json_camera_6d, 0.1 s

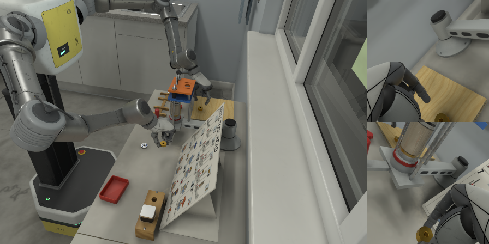R -84 89 1108, -6 79 61, 91 -21 36, 11, tips 15 31 134, 17 69 136, 7 48 68, -11 47 60. L 93 -110 1369, -5 79 61, -86 -35 37, 28, tips 14 -20 134, 17 -81 135, 7 -47 80, -11 -44 71. Base. Camera 816, 5 -79 -61
{"right": {"position": [-0.084, 0.089, 1.108], "rotation": [-0.414, -0.577, 0.704, 0.909, -0.213, 0.359], "gripper": 0.011, "thumb": [0.015, 0.031, 0.134], "index": [0.017, 0.069, 0.136], "middle": [0.007, 0.048, 0.068], "ring": [-0.011, 0.047, 0.060]}, "left": {"position": [0.093, -0.110, 1.369], "rotation": [-0.509, 0.505, -0.697, -0.859, -0.349, 0.375], "gripper": 0.028, "thumb": [0.014, -0.020, 0.134], "index": [0.017, -0.081, 0.135], "middle": [0.007, -0.047, 0.080], "ring": [-0.011, -0.044, 0.071]}, "base": [0.000, 0.000, 0.000]}

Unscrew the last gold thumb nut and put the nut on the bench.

{"right": {"position": [-0.084, 0.099, 1.116], "rotation": [-0.341, -0.593, 0.729, 0.938, -0.167, 0.303], "gripper": 0.000, "thumb": [0.016, 0.046, 0.130], "index": [0.018, 0.054, 0.132], "middle": [0.007, 0.048, 0.068], "ring": [-0.011, 0.047, 0.060]}, "left": {"position": [0.093, -0.110, 1.369], "rotation": [-0.509, 0.505, -0.697, -0.859, -0.349, 0.375], "gripper": 0.028, "thumb": [0.014, -0.020, 0.134], "index": [0.017, -0.081, 0.135], "middle": [0.007, -0.047, 0.080], "ring": [-0.011, -0.044, 0.071]}, "base": [0.000, 0.000, 0.000]}
